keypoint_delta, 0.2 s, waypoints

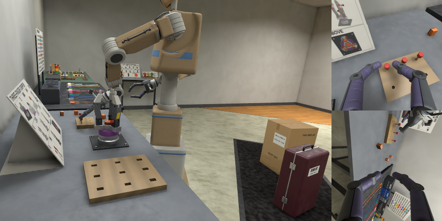R -208 260 1447, -87 43 -25, -33 -88 -34, 25, tips 0 -21 146, 0 21 146. L -431 355 1163, -76 64 -10, -13 0 99, 25, tips 0 21 146, 0 -20 146. Base. Camera 422, 2 24 97, 100 -8 0

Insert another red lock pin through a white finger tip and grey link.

R500500500501504502498496499t500500500i500500500 L501510501498498504499499495i500500500 B500500500
